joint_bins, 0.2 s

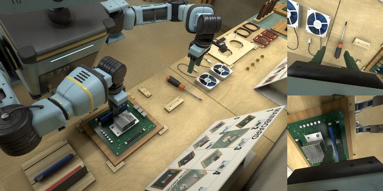R joints 124 9 -89 111 -85 90 11, 368 33 68, 0 0 -100, -100 -2 0, 16. L joints 112 76 -65 110 95 -107 -138, 435 428 132, 0 0 -100, 14 -99 0, 59. Torso joints 375. Base. Camera 779 -249 721, -45 49 -75, 66 74 8

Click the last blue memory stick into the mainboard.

133 130 134 127 136 133 132 37 128 128 128 128 128 128 128 138 128 128 128 128
